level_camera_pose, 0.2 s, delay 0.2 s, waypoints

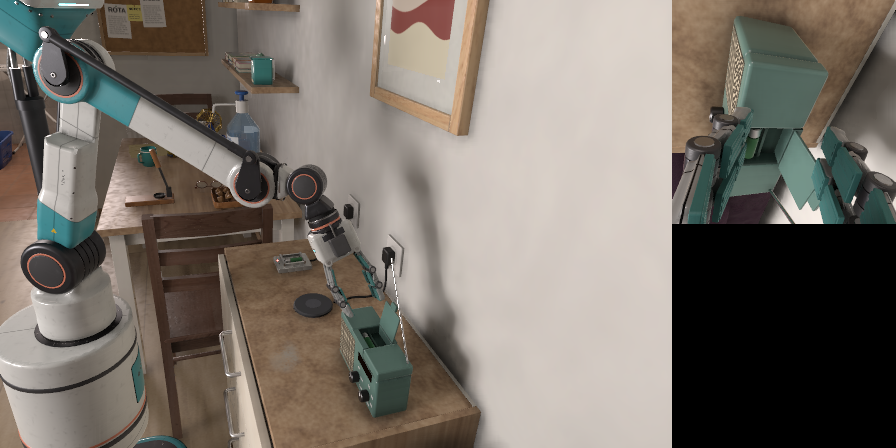R 71 527 800, 45 86 -22, 86 -36 36, 57. Camera 692, 2 42 91, 100 -4 0
R518632450545586478586464536057

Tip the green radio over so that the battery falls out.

R516635459543576450589476539105
